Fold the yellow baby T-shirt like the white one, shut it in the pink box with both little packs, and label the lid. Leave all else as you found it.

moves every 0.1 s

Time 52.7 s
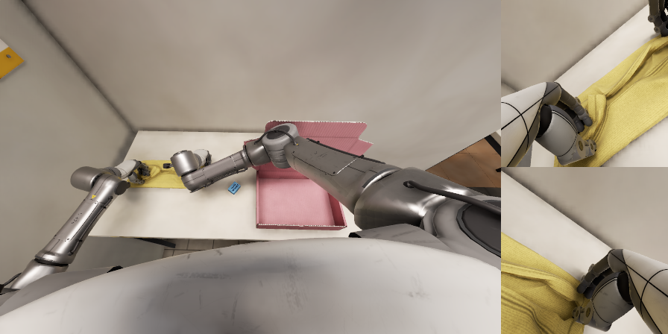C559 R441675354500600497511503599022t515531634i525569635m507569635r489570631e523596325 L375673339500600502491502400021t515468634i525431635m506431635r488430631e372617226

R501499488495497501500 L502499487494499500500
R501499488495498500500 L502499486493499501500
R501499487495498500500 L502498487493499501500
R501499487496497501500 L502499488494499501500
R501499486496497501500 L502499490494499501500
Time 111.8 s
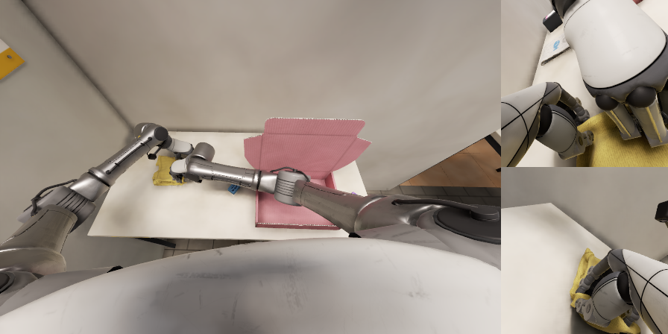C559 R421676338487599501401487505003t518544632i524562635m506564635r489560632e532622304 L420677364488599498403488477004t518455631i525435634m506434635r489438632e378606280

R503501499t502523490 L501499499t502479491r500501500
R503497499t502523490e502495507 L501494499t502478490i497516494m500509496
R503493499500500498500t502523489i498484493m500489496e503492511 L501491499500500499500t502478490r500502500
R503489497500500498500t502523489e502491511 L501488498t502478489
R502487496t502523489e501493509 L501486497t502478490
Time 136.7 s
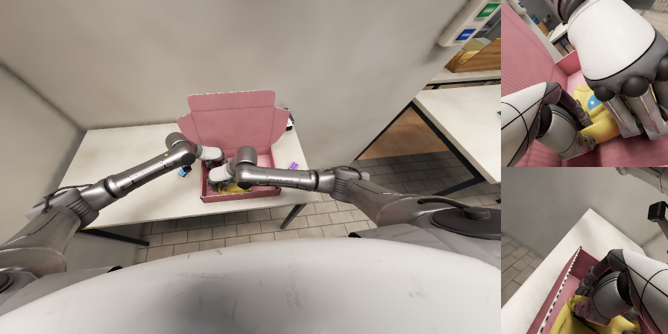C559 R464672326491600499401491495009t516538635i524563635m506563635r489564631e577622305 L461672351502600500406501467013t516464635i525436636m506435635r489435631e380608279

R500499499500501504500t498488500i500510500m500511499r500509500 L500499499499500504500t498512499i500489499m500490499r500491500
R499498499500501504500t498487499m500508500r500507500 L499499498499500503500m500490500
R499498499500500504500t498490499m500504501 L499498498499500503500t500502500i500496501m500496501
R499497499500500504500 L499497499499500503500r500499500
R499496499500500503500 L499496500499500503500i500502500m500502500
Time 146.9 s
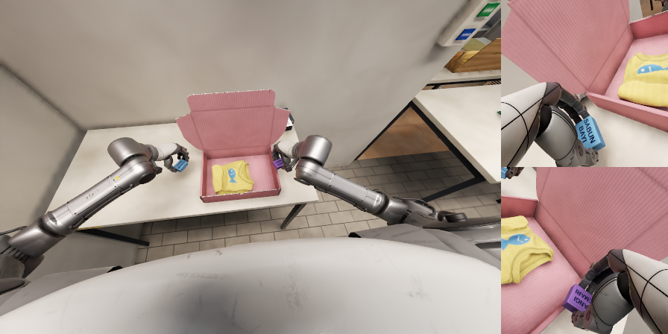C559 R528651346500600500454500589032t515526634i525574635m507574636r488573631e612622276 L424653345500600500454500411046t513480634i525419635m507418636r489425631e363605250

R471505489500510500500t500513497 L515491493
R471507489500510499500t500513497 L515492492
R473510489500510499500t500513497i500493499 L516493493
R477512491500510500500t500513497 L515494493500499500500
R483513493500509500500t500513497 L515495494
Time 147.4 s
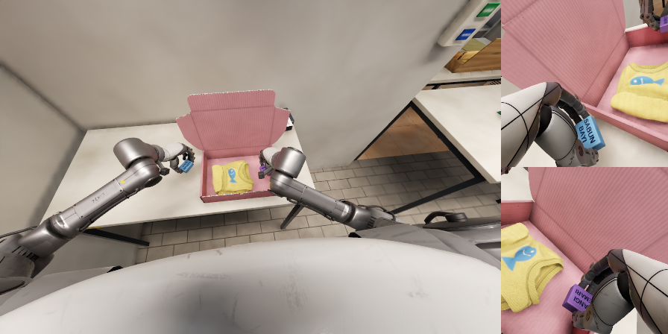C559 R514656341500600500472500596032t515526634i525574636m507574636r488574631e594633274 L431649342500600500456500410046t513480634i525419635m507418636r489425631e366608251

R491515496500507500500t500513497 L515496493
R496519498500504500500t500513497 L516497494500499500500
R498523498501502500500t500513497 L516497494
R499527498501502500500t500513497 L516497494
R500530498t500513497 L517498494
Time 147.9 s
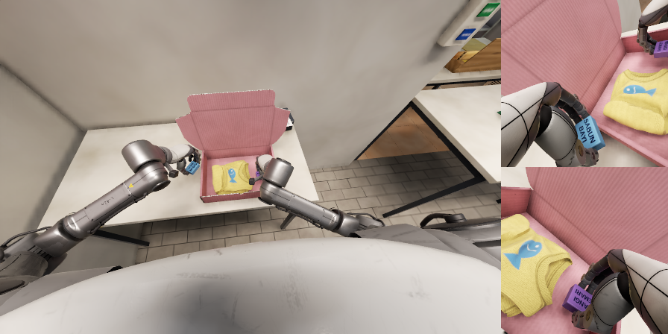C559 R511667340500600500480500598032t515526634i525574636m507574636r488574631e589637269 L439648339500600500457500410046t513480634i525419635m507418636r489425631e369612252

R500525499t500513497 L514499495500499500500
R500512499t500513497
Rt501513497
R500499499t501513497 L500499499
R501499499500501500500t501513497
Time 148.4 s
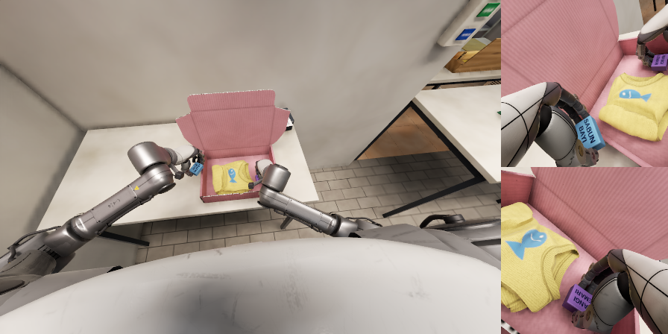C559 R511673340500600500480500598032t515526634i525574636m507574636r488574631e589637267 L442648338500600500458500409046t513480634i525419635m507418636r489425631e371614253

Rt501513497i499493498
Rt501513497
R500500499t501513497
R500502499t501513497
R500503499t501513497
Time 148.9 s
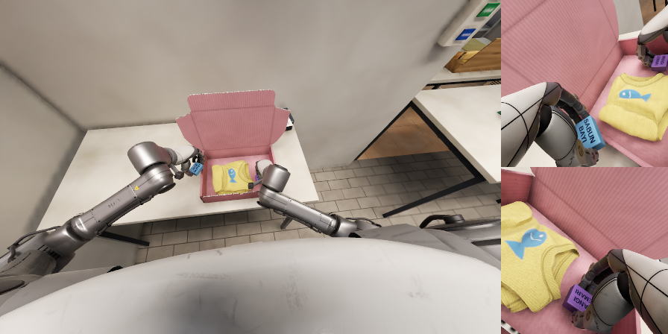C559 R511674340500600500481500598032t515526634i525574635m507574636r488574631e588638266 L442648338500600500458500409046t513480634i525419635m507418636r489425631e371614253

R501503500t501513497
R501503500t501513497r501497499
R501503499t501513497
Rt501513497
Rt501513497r500498499
Rt501513497
Rt501513497
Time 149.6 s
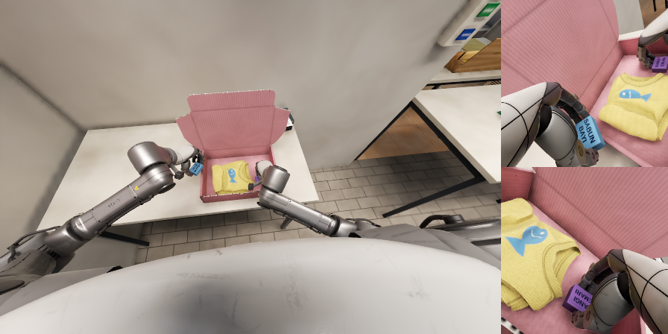C559 R511676340500600500481500598032t515526634i525573635m507574636r489574631e588638266 L442648338500600500458500409046t513480634i525419635m507418636r489425631e371614253

Rt501513497
Rt501513497m500496498
R501500499t501513497
R501501499t500507499i500497500m500498500r500499500
Rt500501500i500501500m500500501r500501500
Rt500499500m500501501
Rm500501500r500501500
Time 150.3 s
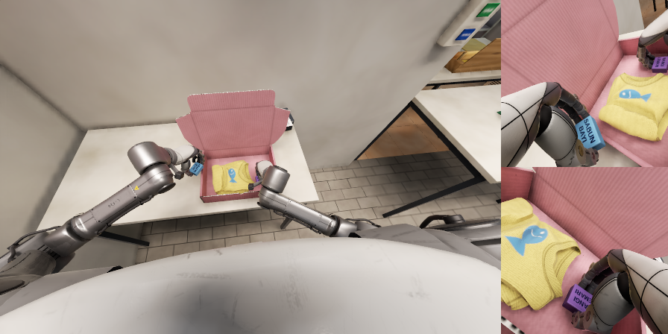C559 R511676340500600500481500598034t514524634i525575635m507575636r489575631e588638266 L442648338500600500458500409046t513480634i525419635m507418636r489425631e371614253

R500500500t500499500i500501500m500501500r500501500
Rt500499500m500502500r500502500
Rt499495500i500505500m500505500r500505500
Ri500506500m500506500r500506500
Rt500497500m500504499
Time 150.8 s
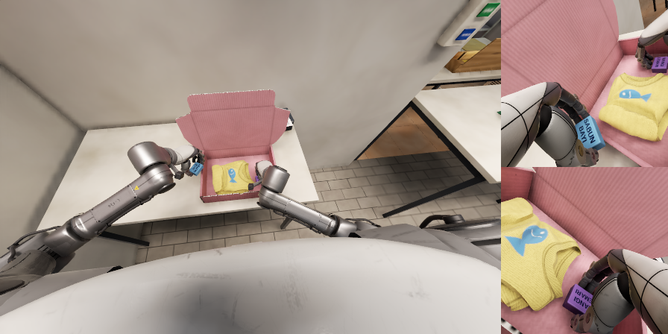C559 R511676340500600500481500598044t514520634i525580635m507581636r489580631e588638266 L442648338500600500458500409046t513480634i525419635m507418636r489425631e371614253

hold
hold
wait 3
R501486499e503497507 L501499499
R501473499
R501468499 L502499499
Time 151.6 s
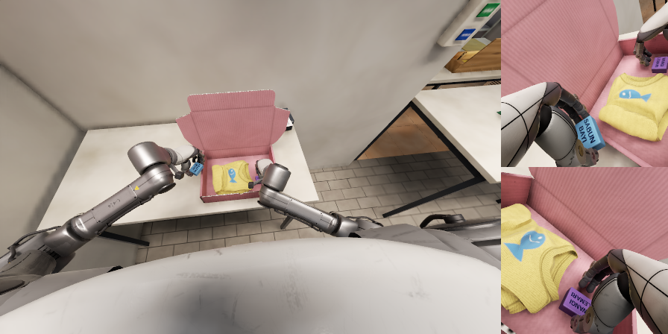C559 R511671340500600500481500598045t514520634i525581635m507581635r489582631e589637268 L442648338500600500458500409046t513480634i525419635m507418636r489425631e371614253

R501470499 L503499500
R501472499 L504499500
R501474499 L505499500500500501500
R501477499 L505499500
R502480500500499501500e500497511 L506499501
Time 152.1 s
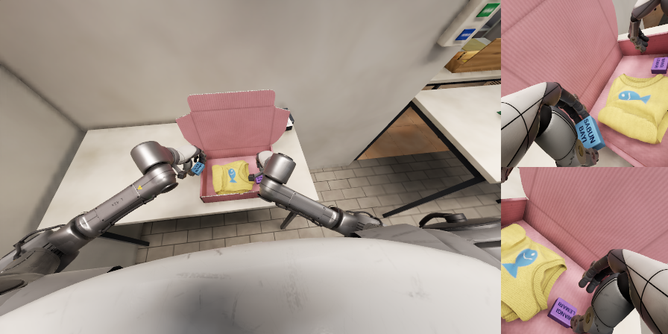C559 R511657339500600500481500598045t514520634i525581635m507581635r489582631e587637272 L444648338499600500458499409046t513480634i525419635m507418636r489425631e373615254

R505484501499500504500e506496506 L508499502501499500500
R509486501499501507500 L510499502501498500500
R514488502498501510500 L514499503500497500500
R519489503498500510500 L517499504500497500500
R524490505498501510500 L521499506500496500500
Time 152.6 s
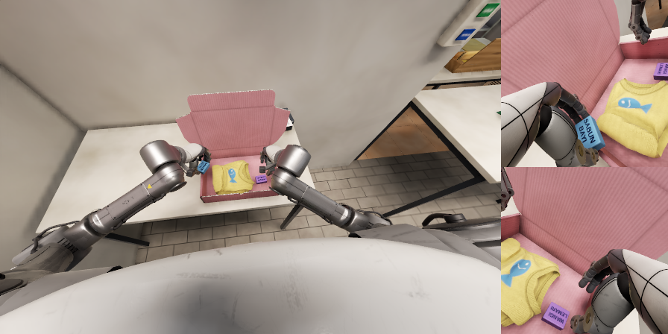C559 R516650341487599498481500598045t514520634i525581635m507581635r489582631e594634270 L450648340500600500461500408046t513480634i525419635m507418636r489425631e378619258

R527491507499501510500 L523499507500496500500
R529492507498501510500 L526499508500497500500
R529492507498501510500 L527500508500497500500
R528492507499501510500 L528500508500497500500
R527492507499501510500 L528500509501497501500
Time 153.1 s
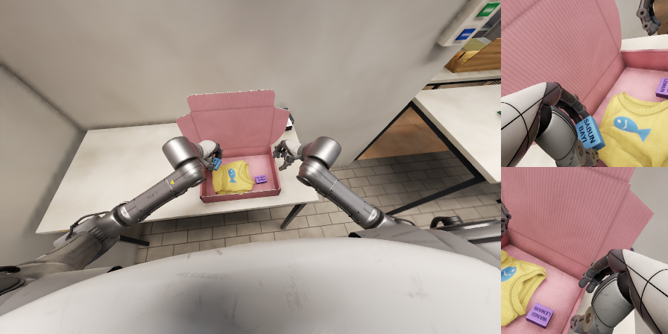C559 R528646344472596495483500598045t514520634i525581635m507581635r489582631e608629263 L461649344500600499467499406046t513480634i525419635m507418636r489425631e390624266

R525492506499501510500 L529500509501496500500
R522493506499501510500 L529500508500496500500
R519492506499502510500 L528501507500497500500
R517492505499502509500 L527501507501497500500
R515492505499502509500 L527501507501496500500
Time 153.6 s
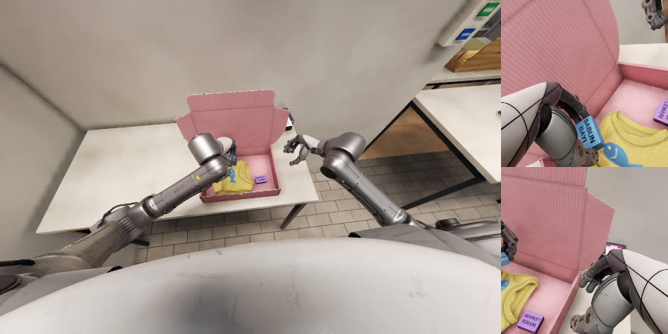C559 R539642348454589493485500599045t514520634i525581635m507581635r489582631e617623257 L476649349499600499473499404046t513480634i525419635m507418636r489425631e404628274

R514493505499502510500 L528501507500495500500
R514493506499502510500 L530503507500494500500
R514493506499502509500 L532504507501494500500
R514493506500502509500 L533505506501495500500e528499514
R513493506500502510500 L532506506501495500500e521492520
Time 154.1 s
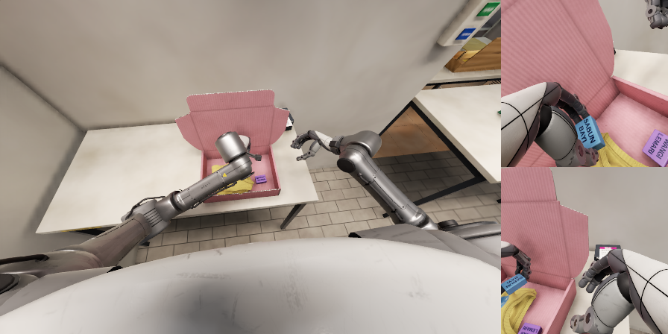C559 R546639351440580493488499599045t514520634i525581635m507581635r489582631e622619253 L492651353499600500482499402046t513480634i525419635m507418636r489425631e421629281

R512493506499502510500 L528507506500494500500e520493517
R512493506499501509500 L524508506500494499500e523497510
R512493506499501509500 L520508504500494499500e522500504
R511493506499502509500 L515509502501495500500
R510494506499502510500 L509510501501496500500
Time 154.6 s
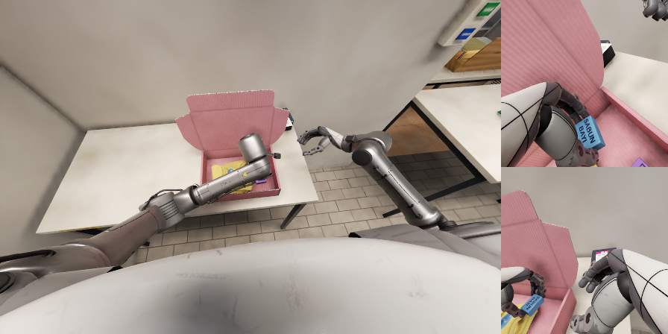C559 R553635355426567494491499600045t514520634i525581635m507581635r489582631e626615252 L506656357499600499493499400046t513480634i525419635m507418636r489425631e431628286

R509494506500502510500 L505512500501497499500
R509494507500502509500 L503515500500497499500
R508495506499502509500 L503517500500498500500
R508495507499502510500 L502518500500498500500
R507495506499502510500 L501520500501498500500
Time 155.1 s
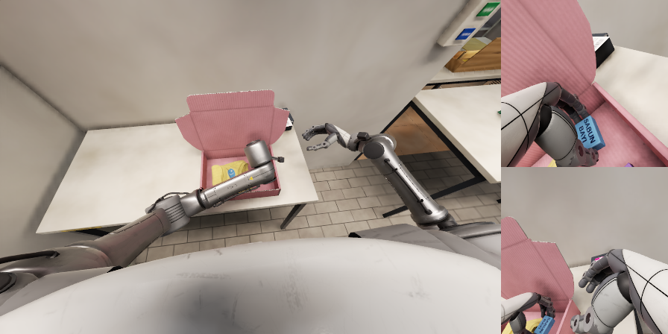C559 R557632359415552496494499600045t514520634i525581635m507581635r489582631e626615251 L508665357499600499498499400046t513480634i525419635m507418636r489425631e435630284

R506494507499502509500 L501522499501497500500
R505495506499501508500 L500521499
R503497504500501505500 L500513499500499499500
hold
R499498499500500501500
